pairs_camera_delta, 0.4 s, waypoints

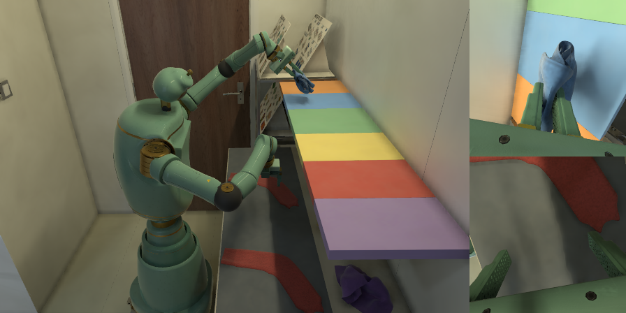R 126 110 1424, 5 72 69, 100 -1 -7, 100. L 272 -349 1472, 77 57 30, -64 66 39, 13. Base. Camera 1767, -3 -87 -49

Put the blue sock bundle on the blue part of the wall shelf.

R: position x=+0 y=+0 z=+0 rotation rx=+0.1 ry=+0.0 rz=+0.0 | L: position x=+72 y=+20 z=+10 rotation rx=+0.0 ry=+1.0 rz=-1.6 grip=-5 | base forward=+0 left=+0 turn_left=+0.0
